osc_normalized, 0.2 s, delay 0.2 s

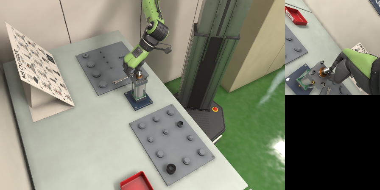R 371 -436 162, -13 -17 -98, 73 -68 2, 8, tips 15 30 124, 15 63 126, 6 43 74, -10 40 66. Base. Camera 1085 -334 881, -64 -5 -77, -11 99 3

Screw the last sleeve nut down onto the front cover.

[0.000, 0.000, -0.004, -0.072, 0.046, 0.197, 0.83, 0.000, 0.000, 0.000, 0.000, 0.000, 0.000, 0.000, 0.000, 0.000, 0.000, 0.000, 0.000, 0.000, 0.000, 0.000]
